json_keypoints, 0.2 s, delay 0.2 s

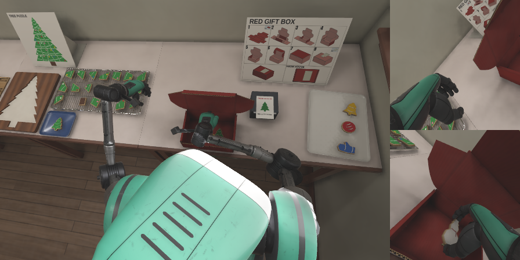R 417 56 897, 1 -4 -100, 100 -2 2, 64, tips 15 6 125, 24 84 126, 6 86 125, -10 43 56, -22 42 51. L 502 338 977, 0 0 -100, -94 35 -1, 36, tips 15 -22 124, 21 -72 126, 4 -72 125, -12 -73 121, -27 -75 109. Base. Camera 65 -44 1764, 36 16 -92, 13 -98 -12
{"right": {"points": [415.4, 60.7, 1017.1, 375.1, 56.6, 896.6, 459.3, 54.7, 897.9], "thumb": [15.1, 6.0, 124.6], "index": [23.8, 84.1, 125.5], "middle": [6.2, 86.4, 125.3], "ring": [-10.4, 43.3, 55.6], "little": [-21.8, 41.8, 50.5]}, "left": {"points": [501.6, 338.2, 1097.3, 476.1, 347.6, 977.1, 528.2, 328.1, 977.4], "thumb": [14.8, -21.5, 124.4], "index": [21.2, -72.3, 125.8], "middle": [3.9, -72.1, 125.3], "ring": [-12.3, -72.9, 121.3], "little": [-27.5, -74.8, 109.3]}, "base": [0.0, 0.0, 0.000]}

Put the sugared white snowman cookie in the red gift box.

{"right": {"points": [416.3, 66.4, 954.2, 381.2, 62.6, 834.3, 450.9, 61.0, 834.2], "thumb": [14.8, 14.4, 124.6], "index": [23.4, 82.7, 125.6], "middle": [6.3, 80.0, 124.4], "ring": [-10.6, 43.6, 55.4], "little": [-21.0, 40.9, 51.1]}, "left": {"points": [501.7, 338.0, 1097.4, 476.0, 347.4, 977.3, 528.4, 327.8, 977.6], "thumb": [15.0, -21.3, 123.9], "index": [21.3, -72.2, 125.8], "middle": [3.9, -72.2, 125.3], "ring": [-12.3, -72.2, 121.3], "little": [-27.7, -74.3, 109.3]}, "base": [0.0, -0.1, 0.000]}
